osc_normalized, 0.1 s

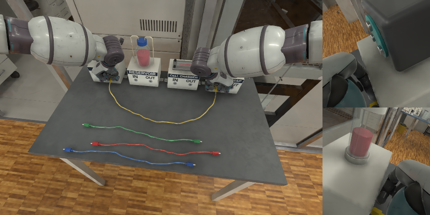R 752 -202 36, 20 0 -98, 4 -100 1, 13, tips 24 34 134, 26 82 135, 9 55 92. L 752 353 37, 17 -14 -98, -3 -99 14, 3, tips 26 -40 133, 28 -71 136, 9 -55 78. Base. Head 7 53. Camera 163 9 631, 60 7 -80, 12 -99 0

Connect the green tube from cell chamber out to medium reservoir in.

[0.000, 0.000, 0.000, 0.000, 0.000, 0.000, 0.78, 0.000, 0.000, 0.000, 0.000, 0.000, 0.000, 0.000, 0.000, 0.000, 0.000, 0.000, 0.000, 0.000, 0.000, 0.000, 0.86, 0.000, 0.000, 0.000, 0.000, -0.006, -0.003, 0.000, 0.004, 0.023, 0.000, 0.000, 0.000, 0.000, 0.000]
